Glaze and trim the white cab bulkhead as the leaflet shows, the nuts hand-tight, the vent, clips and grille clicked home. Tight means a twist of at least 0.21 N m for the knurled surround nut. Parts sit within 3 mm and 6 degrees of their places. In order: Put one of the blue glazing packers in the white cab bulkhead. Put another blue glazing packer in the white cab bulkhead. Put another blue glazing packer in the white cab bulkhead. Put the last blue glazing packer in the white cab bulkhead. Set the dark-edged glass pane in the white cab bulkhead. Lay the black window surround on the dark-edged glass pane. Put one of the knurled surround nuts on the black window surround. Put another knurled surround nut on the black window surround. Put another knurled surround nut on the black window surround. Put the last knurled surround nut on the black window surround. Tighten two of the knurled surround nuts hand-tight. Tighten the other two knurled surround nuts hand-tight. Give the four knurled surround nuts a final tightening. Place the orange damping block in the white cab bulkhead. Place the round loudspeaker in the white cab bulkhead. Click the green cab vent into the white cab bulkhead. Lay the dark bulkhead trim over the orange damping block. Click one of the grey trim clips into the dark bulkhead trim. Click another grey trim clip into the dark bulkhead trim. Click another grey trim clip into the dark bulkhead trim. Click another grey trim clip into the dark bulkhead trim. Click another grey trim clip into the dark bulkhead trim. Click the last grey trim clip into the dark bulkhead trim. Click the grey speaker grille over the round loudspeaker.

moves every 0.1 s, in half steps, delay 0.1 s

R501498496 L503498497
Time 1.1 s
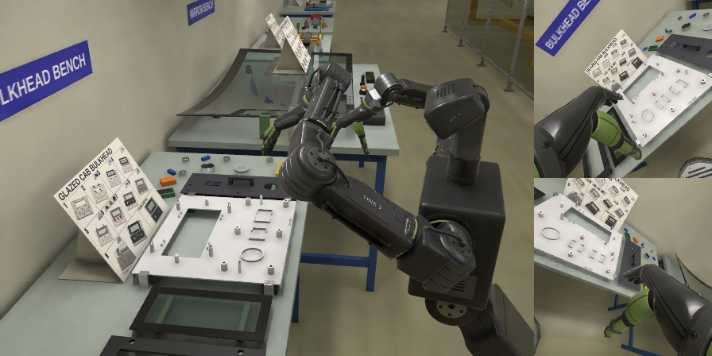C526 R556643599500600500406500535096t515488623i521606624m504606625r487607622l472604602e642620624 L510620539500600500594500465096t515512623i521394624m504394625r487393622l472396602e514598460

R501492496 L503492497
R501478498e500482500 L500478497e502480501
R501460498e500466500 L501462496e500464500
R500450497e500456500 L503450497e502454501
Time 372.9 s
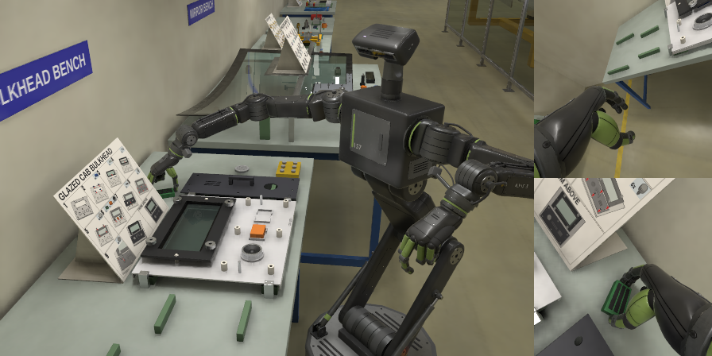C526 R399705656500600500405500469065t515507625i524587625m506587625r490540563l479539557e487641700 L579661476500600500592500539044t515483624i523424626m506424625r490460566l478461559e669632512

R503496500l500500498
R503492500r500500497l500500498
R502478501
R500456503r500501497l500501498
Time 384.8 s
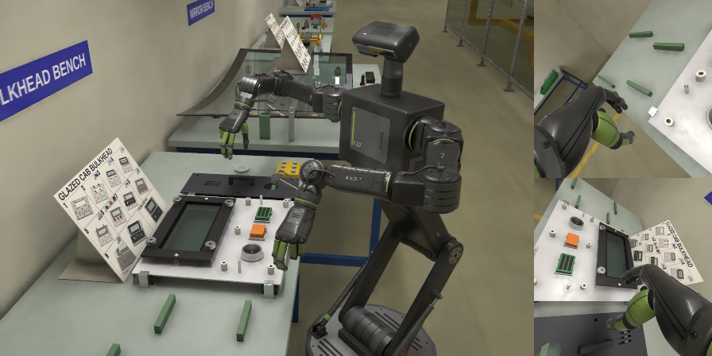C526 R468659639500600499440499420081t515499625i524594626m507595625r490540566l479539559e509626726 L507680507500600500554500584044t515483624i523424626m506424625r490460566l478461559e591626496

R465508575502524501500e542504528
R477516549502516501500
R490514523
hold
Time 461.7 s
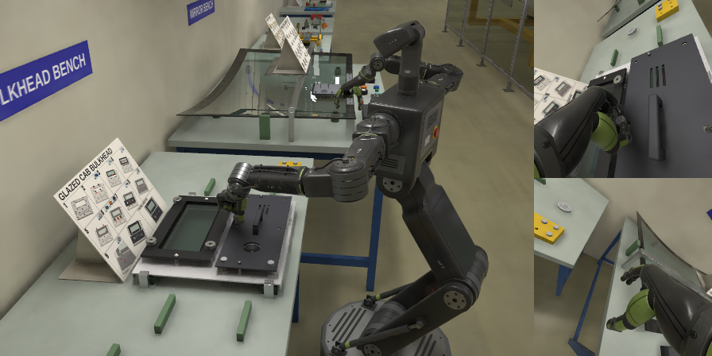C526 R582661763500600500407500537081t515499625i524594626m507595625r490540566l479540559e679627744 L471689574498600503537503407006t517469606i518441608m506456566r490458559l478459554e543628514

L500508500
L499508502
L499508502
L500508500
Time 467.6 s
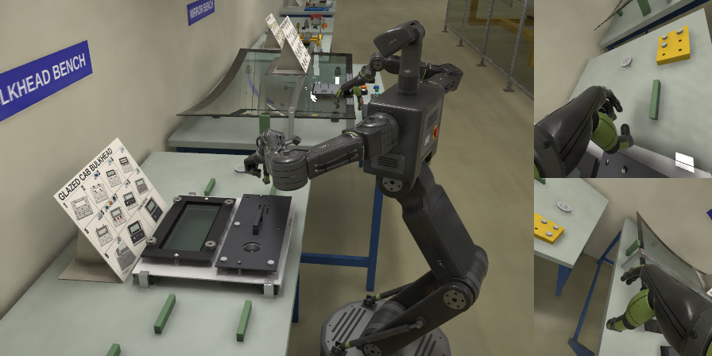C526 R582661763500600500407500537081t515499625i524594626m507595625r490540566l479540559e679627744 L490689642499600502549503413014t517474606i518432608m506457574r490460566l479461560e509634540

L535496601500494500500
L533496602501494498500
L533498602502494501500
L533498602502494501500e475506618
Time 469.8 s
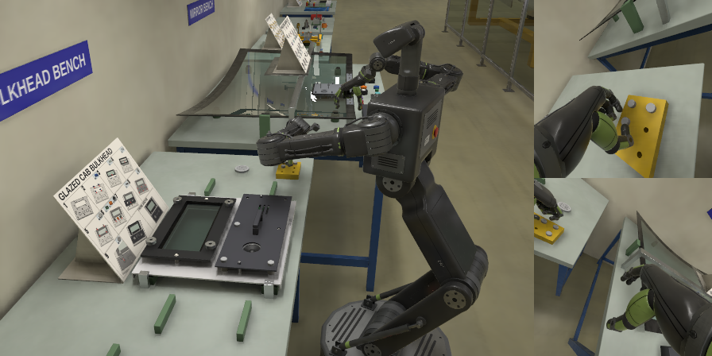C526 R582661763500600500407500537081t515499625i524594626m507595625r490540566l479540559e679627744 L510703704498600503560503420014t517474606i518432608m506457574r490460566l479461560e499648610

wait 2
L500500497
L500504494
L500508494
L500508497
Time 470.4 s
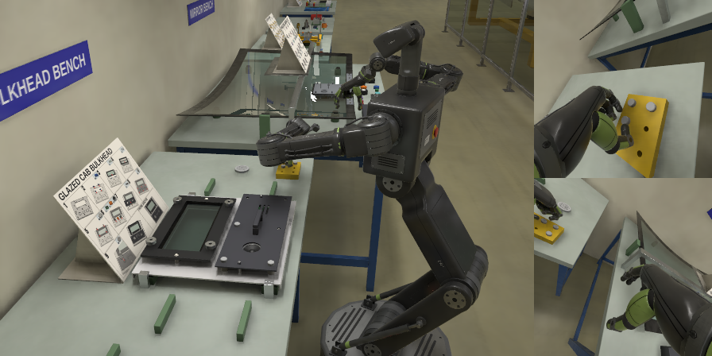C526 R582661763500600500407500537081t515499625i524594626m507595625r490540566l479540559e679627744 L510703703498600503560503420014t517474606i518432608m506457574r490460566l479461560e499649610

L498508499
L498506499
L501506498
L501506498
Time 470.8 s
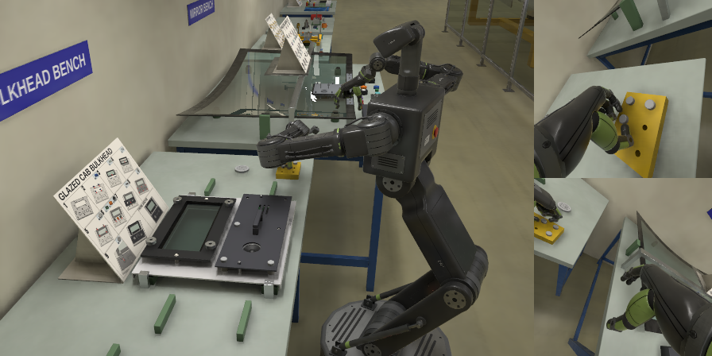C526 R582661763500600500407500537081t515499625i524594626m507595625r490540566l479540559e679627744 L510705703498600503560503420014t517474606i518432608m506457574r490460566l479461560e499650609

L503506497
L501504496
L500504497t500500501
L500498497
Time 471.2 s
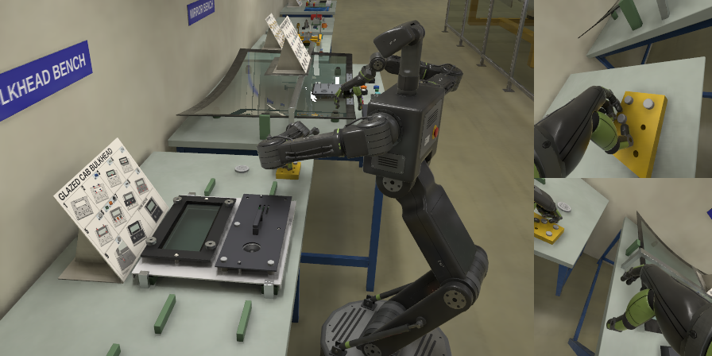C526 R583661763500600500407500537081t515499625i524594626m507595625r490540566l479540559e679627744 L510707703498600503560504420014t517473606i518432607m506457574r490460566l479461560e499651609

Li499500500
Lt500501501
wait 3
Lt501495500i501505500
Lt500495500
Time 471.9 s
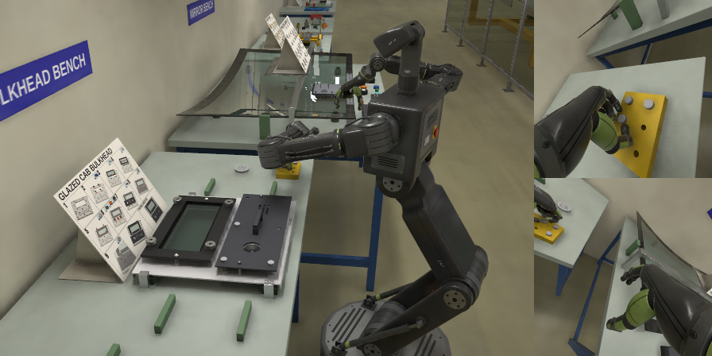C526 R582661763500600500407500537081t515499625i524594626m507595625r490540566l479540559e679627744 L510706703498600503560503420014t517473606i517432608m506457574r490460566l479461560e499651609

Li500505500
L501500498t500498500i500505500
Li500505500
Li500503500
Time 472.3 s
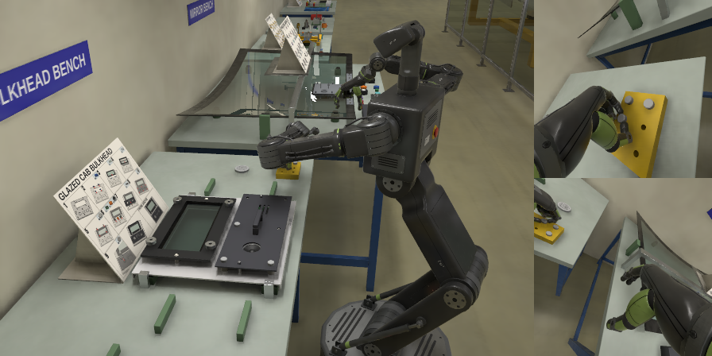C526 R582661763500600500407500537081t515499625i524594626m507595625r490540566l479540559e679627744 L510706703498600503560503420006t517469606i518438608m506457574r490460566l479461560e499651609

Lt500501499i500501499
Lt501498498i501503498m501500497r500500498l500499498
Lt501496498i501505497r500500497l501500497
Lm500500497l501499497
Lt500495499i501506498m500500497r500500497l501499497
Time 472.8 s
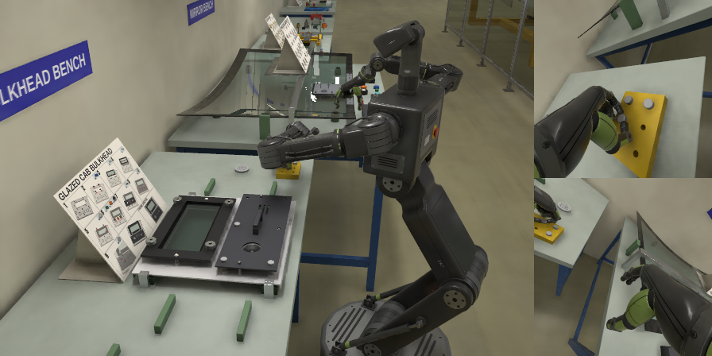C526 R582661763500600500407500537081t515499625i524594626m507595625r490540566l479540559e679627744 L510707703498600503560503420005t518468605i518439607m507457571r490460563l479461557e499651610

Lm500500497r500500497
Lt500495498m500500497r500500497l500500498
L500496497m500500497r500500497l500500498
L500492497
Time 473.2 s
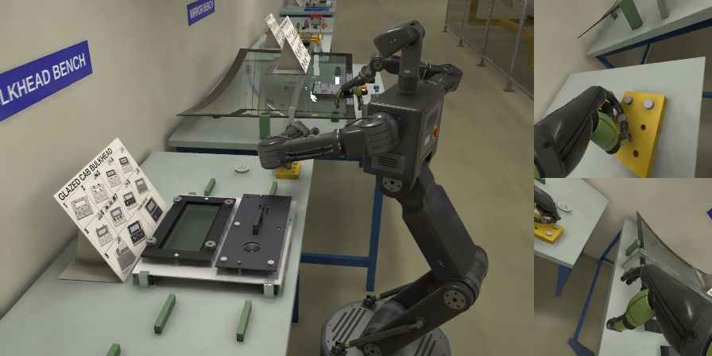C526 R583661763500600500407500537081t515499625i524594626m507595625r490540566l479540559e679627744 L510706703498600503560503420005t518468606i518439608m506457568r490460560l479460554e499651610

L500486497i501507497m500500497r500499497l500499498
L501486496
L503490497
Lm500499498r499499499l500499499
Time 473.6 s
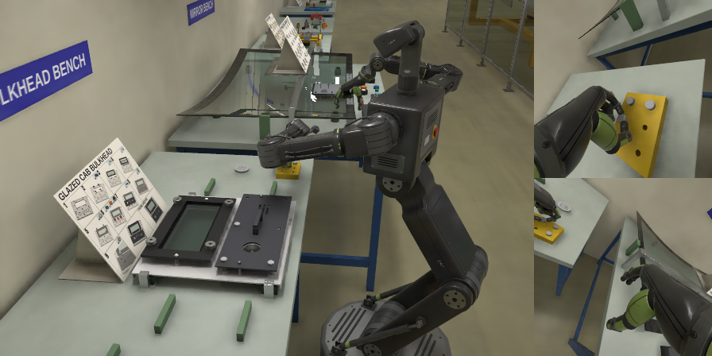C526 R582661763500600500407500537081t515499625i524594626m507595625r490540566l479540559e679627744 L510705703498600503560503420005t518468606i518439608m506457565r491459557l479459552e499650609

hold
hold
L498492499m500499499r500498499
L498486499
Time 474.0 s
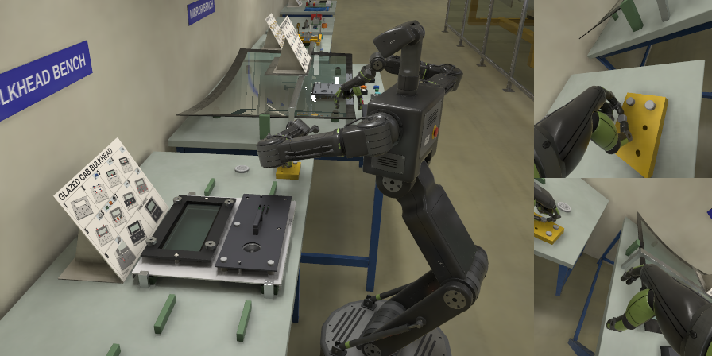C526 R582661763500600500407500537081t515499625i524594626m507595625r490540566l479540559e679627744 L510704703498600503560503420005t518468606i518439608m506456563r490458556l478458551e499650609

L498482499
L500476497
L500462494
L499446486
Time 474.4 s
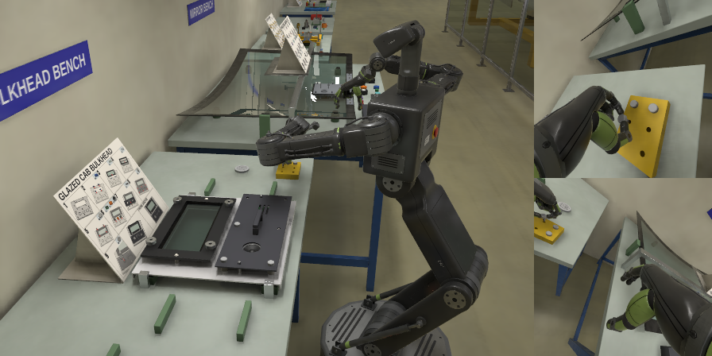C526 R582661763500600500407500537081t515499625i524594626m507595625r490540566l479540559e679627744 L510700703498600503560503420006t518468606i518439608m506455562r490457556l478458551e499648609

L496436465
L494434442500504500500e480460446
L496454425500516500500e481470423
L499478415500526500500e486484403
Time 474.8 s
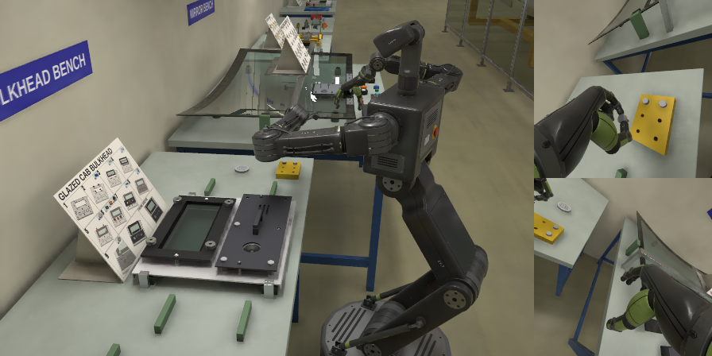C526 R582661763500600500407500537081t515499625i524594626m507595625r490540566l479540559e679627744 L509687694497600503558504419006t518468606i518439608m506455562r490457556l478458551e496641603

L500494405498528499500e493490394
L499500397498526499500e503492384
L498500392501526498500e515492376
L495500393500524497500e524488373
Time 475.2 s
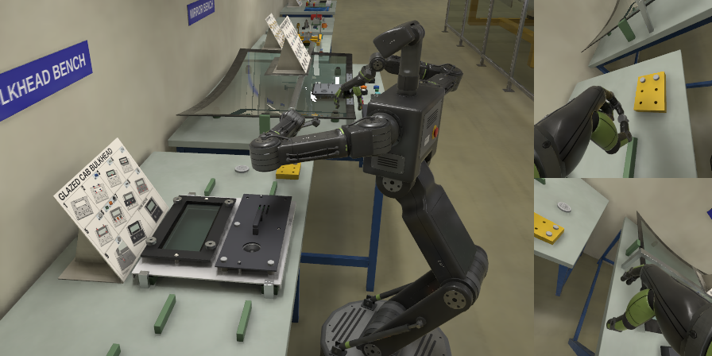C526 R582662763500600500407500537081t515499625i524594626m507595625r490540566l479540559e679627744 L508686673498600503540504409006t518468606i518439608m506455562r490457556l478458551e494639579

L495498393498524499500e536486378
L494500390500524500500e550486377
L494500390500524500500e560482381
L496500391498524499500e568480390
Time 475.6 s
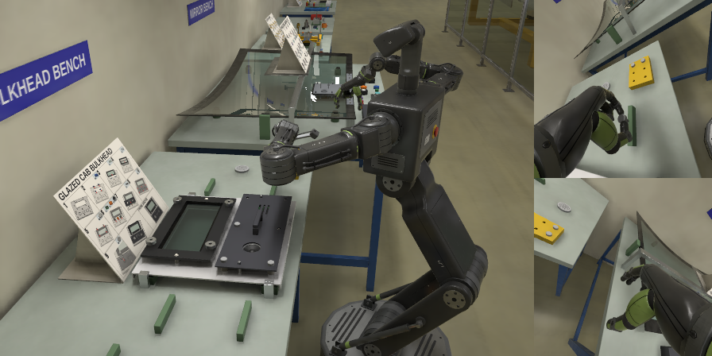C526 R582661763500600500407500537081t515499625i524594626m507595625r490540566l479540559e679627744 L507686650499600504523504403006t518468606i518439608m506455562r490457556l478458551e502636552

L496498391498524499500
L495498393498524499500
L492500393498524499500
L491500394500524500500
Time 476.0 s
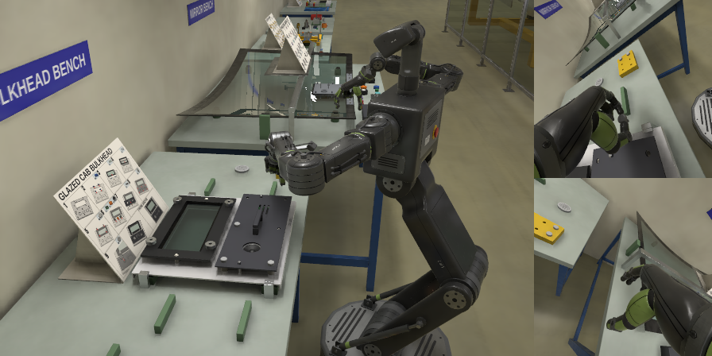C526 R582661763500600500407500537081t515499625i524594626m507595625r490540566l479540559e679627744 L506686626500600504505504400006t518468606i518439608m506455562r490457556l478458551e519632529

L492500393500524500500
L492500393498526499500
L493500391498526499500e566494467
L493500391498524499500e560502473
